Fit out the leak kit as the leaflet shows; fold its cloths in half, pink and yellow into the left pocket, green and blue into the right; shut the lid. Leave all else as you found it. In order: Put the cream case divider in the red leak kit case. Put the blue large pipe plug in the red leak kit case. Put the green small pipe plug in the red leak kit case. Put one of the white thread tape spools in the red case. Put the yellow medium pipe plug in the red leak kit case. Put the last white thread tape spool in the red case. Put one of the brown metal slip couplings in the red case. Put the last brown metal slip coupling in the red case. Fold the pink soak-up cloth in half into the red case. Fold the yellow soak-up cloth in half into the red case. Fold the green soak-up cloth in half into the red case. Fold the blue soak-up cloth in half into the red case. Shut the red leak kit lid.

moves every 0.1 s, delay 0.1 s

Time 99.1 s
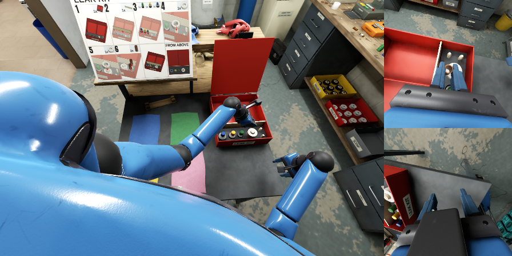C560 R606690302491598518539520410059e563652230 L586681358567574505508500400018e490641299 E526560

L519507501501501500500
L509503501
L502500500
hold
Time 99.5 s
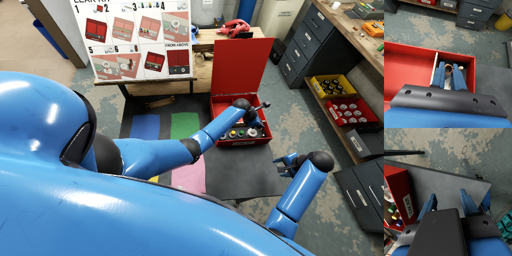C560 R606690302491598518539520410059e563652230 L595685358567574504506500400018e497637302 E526560

hold
hold
L502500501
L504500501
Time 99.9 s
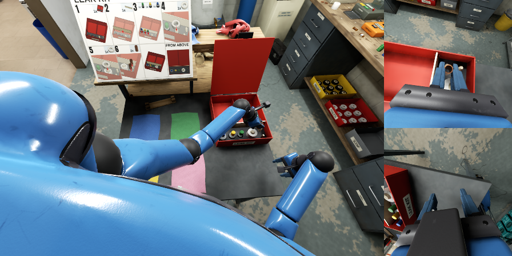C560 R606690302491598519539520410059e563652230 L595685358567574505506500400018e497637302 E526560

L505499500
L505499500
L505500500
L505500500
